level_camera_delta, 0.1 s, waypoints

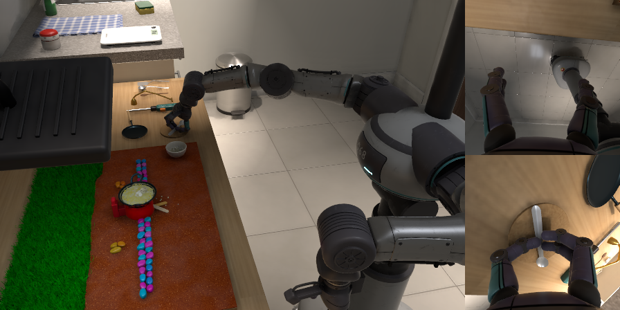R -170 651 1056, -41 90 18, -82 -44 36, 0, tips 0 -7 84, 8 4 85, -8 3 85. L 135 540 351, 0 100 0, -20 0 98, 83, tips 0 50 96, 8 -49 97, -8 -49 97. Camera 646, 0 58 82, 100 0 0

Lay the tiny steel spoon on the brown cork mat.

R500502498501498500501t500501499i500500499m500500499 L500499500
